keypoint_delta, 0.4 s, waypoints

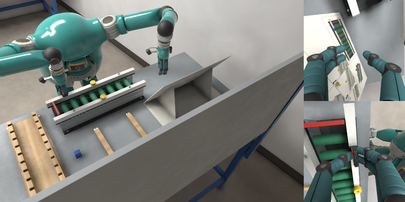R -384 848 792, -6 99 10, -53 -12 84, 3, tips 0 -10 144, 12 9 146, -12 10 145. L 87 800 930, 0 100 0, -17 0 99, 36, tips 0 27 146, 12 -26 146, -12 -26 146. Base. Camera 984, 4 75 66, 100 -5 0

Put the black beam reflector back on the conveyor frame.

R500500500504501494496499506t500496500i500504500m500504500 L500500500499500505501500496t500500500i500500500m500499500 B500500500
